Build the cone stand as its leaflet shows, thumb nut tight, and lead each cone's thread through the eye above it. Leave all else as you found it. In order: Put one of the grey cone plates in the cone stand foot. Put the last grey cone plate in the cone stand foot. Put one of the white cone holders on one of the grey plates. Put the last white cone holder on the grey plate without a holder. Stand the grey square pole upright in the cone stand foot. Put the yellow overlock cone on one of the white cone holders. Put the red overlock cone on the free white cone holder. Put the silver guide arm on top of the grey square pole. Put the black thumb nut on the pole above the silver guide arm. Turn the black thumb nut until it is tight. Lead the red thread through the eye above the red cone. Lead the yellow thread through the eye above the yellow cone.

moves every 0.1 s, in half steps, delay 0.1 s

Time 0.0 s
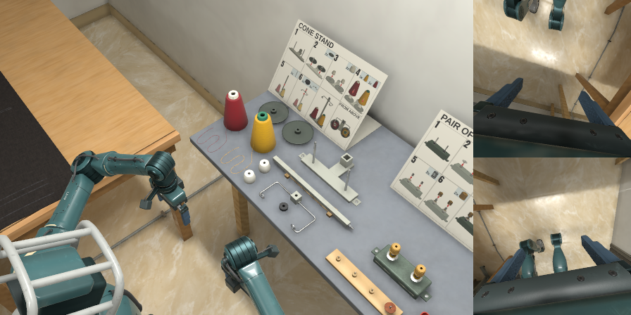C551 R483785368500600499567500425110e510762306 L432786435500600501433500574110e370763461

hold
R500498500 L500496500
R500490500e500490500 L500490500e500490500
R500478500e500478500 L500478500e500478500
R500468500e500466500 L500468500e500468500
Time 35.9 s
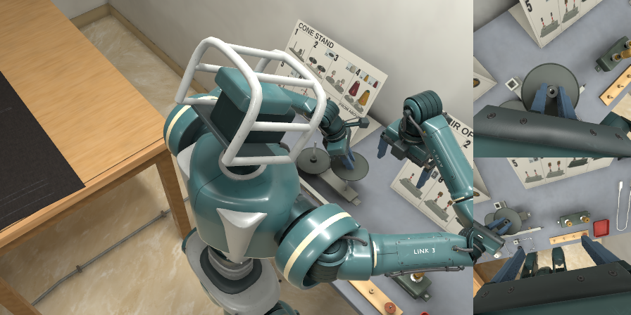C551 R583730419500600499560500420110e604707355 L567779464541590487472499404020e484737514

L502502499500500496500
L503502501497500490500
L500502500498500492500
L500500500
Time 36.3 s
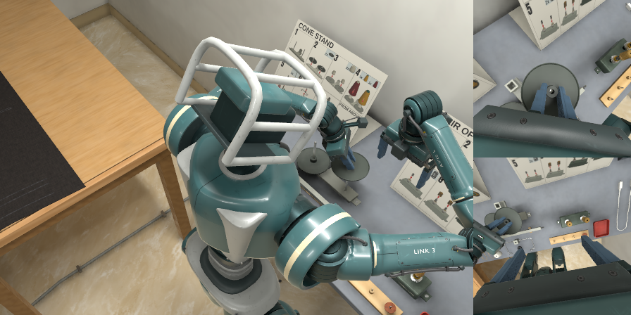C551 R583730419500600499560500420110e604707355 L567779464545588486472499404020e482738514

hold
hold
L503504501
L503508501
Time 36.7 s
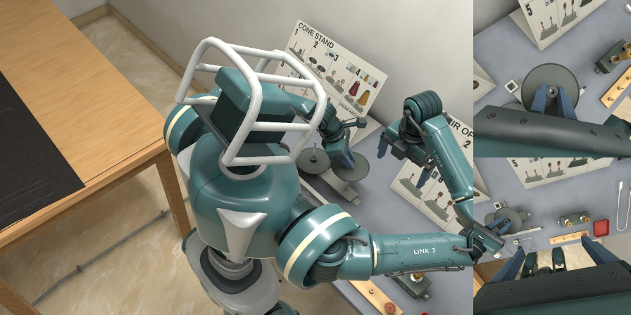C551 R583730419500600499560500420110e604707355 L567779464545588486472500404020e482738515

L502508499
L500506500
L500508500
L500510500
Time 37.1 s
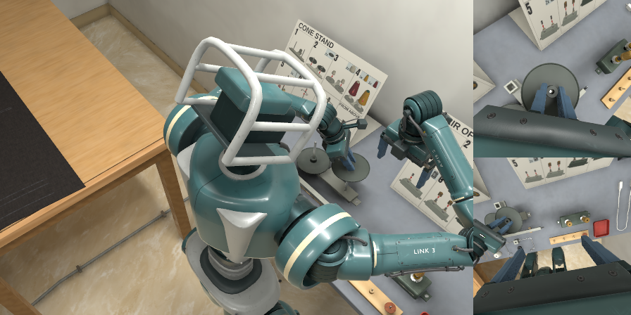C551 R583730419500600499560500420110e604707355 L567781464545588486471500404020e482738514

L499510498
L500510500
hold
hold
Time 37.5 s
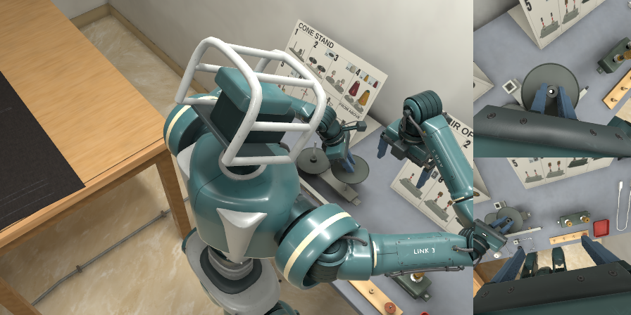C551 R583730419500600499560500420110e604707355 L567783464545588486471500404020e481739514

hold
L500526500
L500554500
L500574500
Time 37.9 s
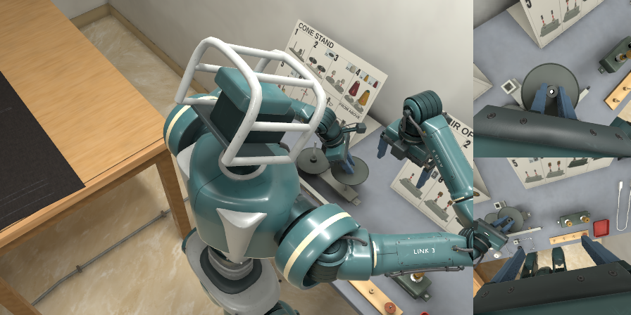C551 R583730419500600499560500420110e604707355 L567787464545588486471500404020e481740514

L502578499e490526487
L502578499e494526485
L503570501e494526485
L503552501e496522489
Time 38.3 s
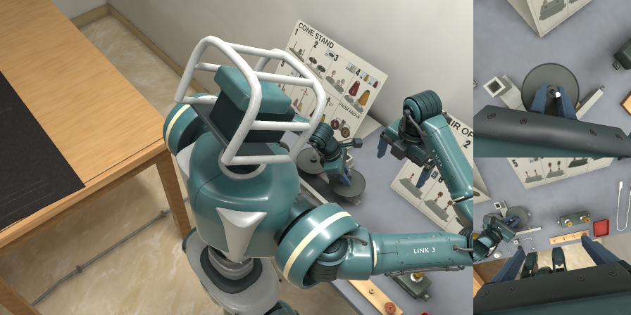C551 R583730419500600499560500420110e604707355 L567803464545588486471500404020e479746511

L503532501e499512494
L502514499e499504498
L502504499499498498500
hold
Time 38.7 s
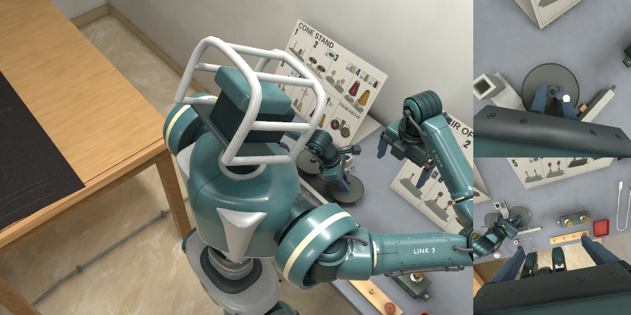C551 R583730419500600499560500420110e604707355 L567809464545588486471500404020e479749509

hold
L502500499500500500518
hold
hold
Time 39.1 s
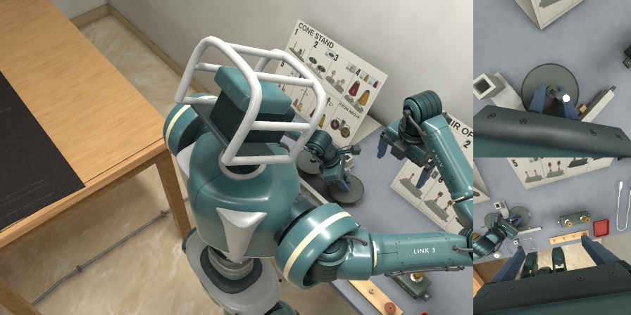C551 R583730419500600499560500420110e604707355 L567809464545588486472500404024e479750509

hold
L498494501
L493474504
L489448504
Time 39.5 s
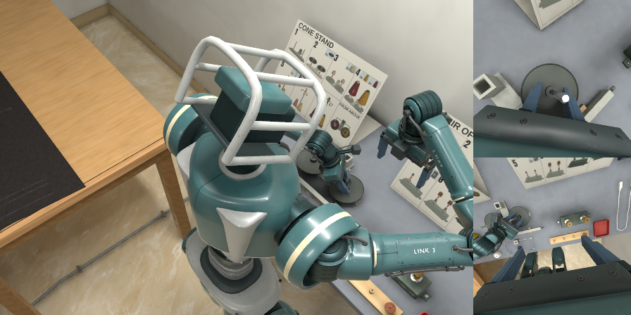C551 R583730419500600499560500420110e604707355 L567808464545588486472500404038e479749509

L481422507
L473406509
L466404520501496502500
L456416535499488503500
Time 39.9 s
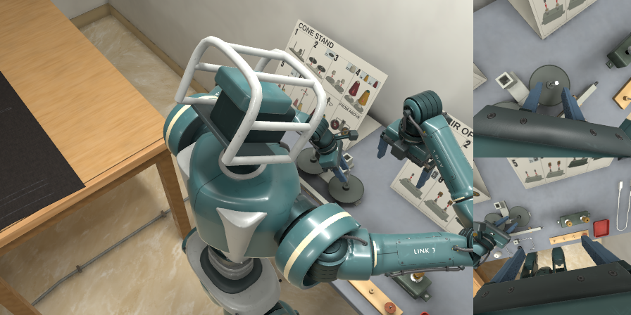C551 R583730419500600499560500420110e604707355 L563791466546588487472500404038e476743513

L446436558499478503500
L436456573499470503500e423458527
L432464582499466503500e416456522
L432466582499464503500e413460514
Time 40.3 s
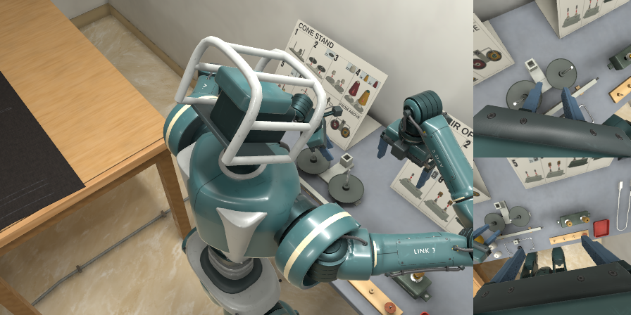C551 R583730419500600499560500420110e604707355 L551778478546588495490499401038e464735519

L432468582500464504500e415458509
L430470581500464504500
L432468582499466503500
L432468582499466503500
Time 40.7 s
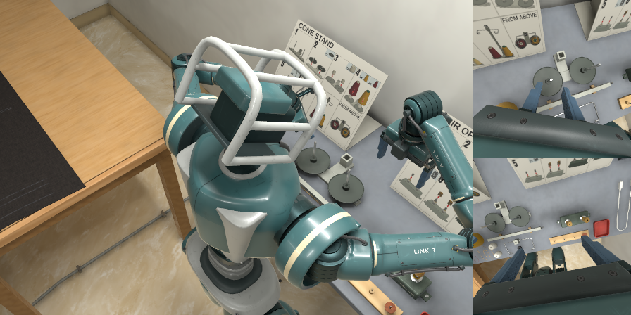C551 R583730419500600499560500420110e604707355 L536771496544589507516499401038e445726522

L431468580500466504500
L436468576500466504500
L448474561499472503500
L462482546499480503500
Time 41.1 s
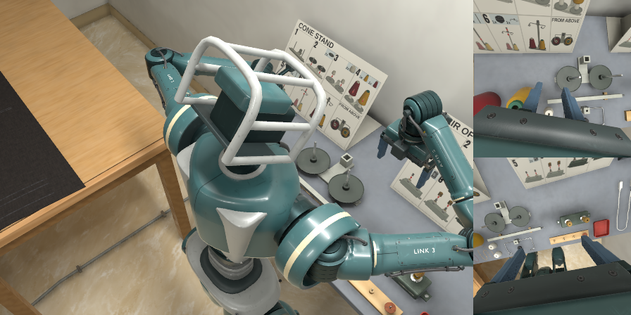C551 R583730419500600499560500420110e604707355 L522764512540590517540499408038e429716518

L479492524
hold
L500500500
hold
hold
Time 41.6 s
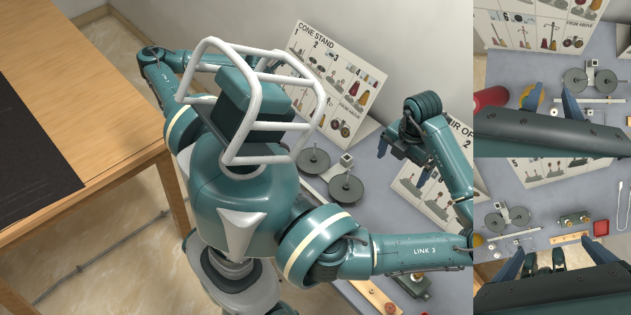C551 R583730419500600499560500420110e604707355 L518762516538591519545500411038e423713516

B499505500
B497512501
B494520501
B492526501
B491530501
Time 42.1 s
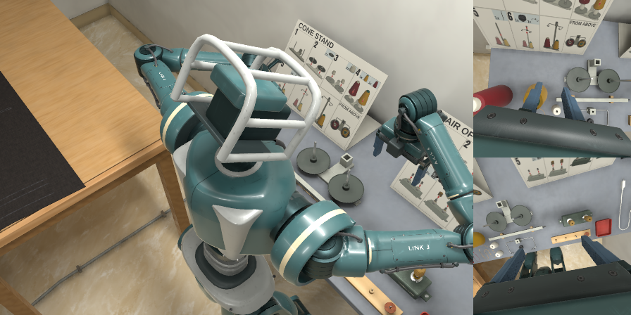C551 R580730422500600499560500420110e600707358 L515762519538591519545500411038e420713519

B491531502
B492530502
B493526501
B495520500
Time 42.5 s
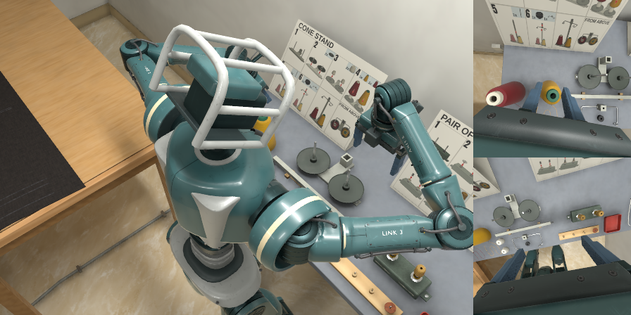C551 R569730431500600499560500420110e590707366 L503762527538591519546500411038e408713527

B497512500
hold
hold
hold
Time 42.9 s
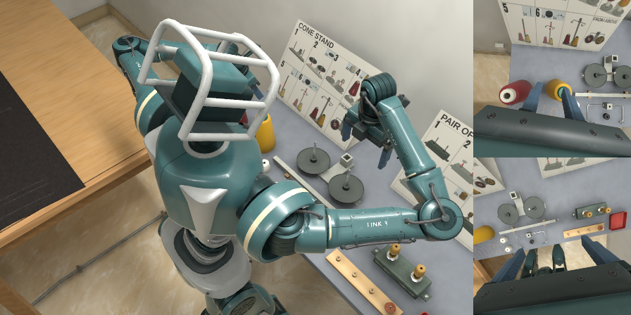C551 R564730435500600499560499420110e585707370 L498762531538591519546499411038e404713531

hold
hold
hold
hold
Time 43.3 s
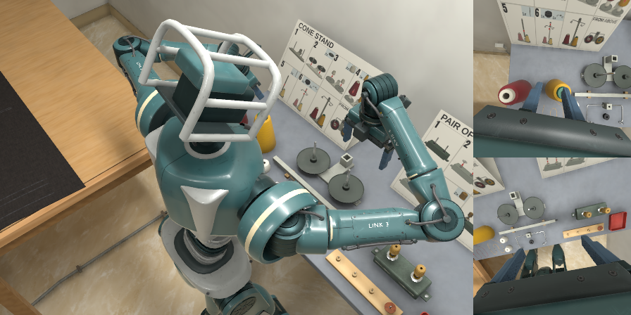C551 R564730434500600499560500420110e585707370 L499762531538591519546500411038e404713531

R481516511503516501460e500492500 L503500498
R459532525507532503460e499476498 L502500496
R441548537509548507460e499468505
R429558545511558507500e500482519 L502500499
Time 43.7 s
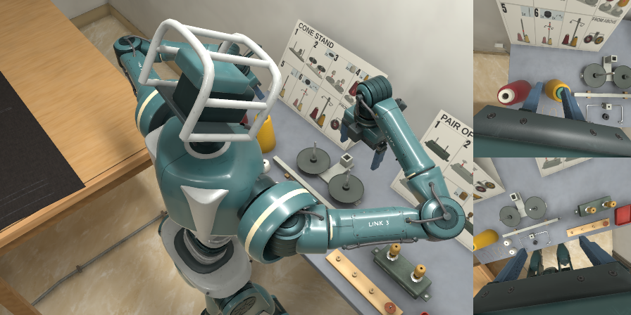C551 R560733437499600501551502414097e585705370 L499762531538591519546500411038e404713531

R424562548511562507500e499500538
R422566549512564509500 L500502500
R422564549512564509500
R422564549512564509500
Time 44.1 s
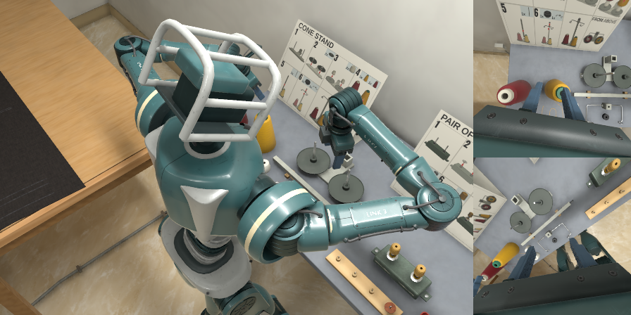C551 R545746446497599510509510401066e585704377 L499762530538591519546500411038e405713531

R424564548512564509500
R424564548512562512500
R422564549513562513500
R422564549512562516500
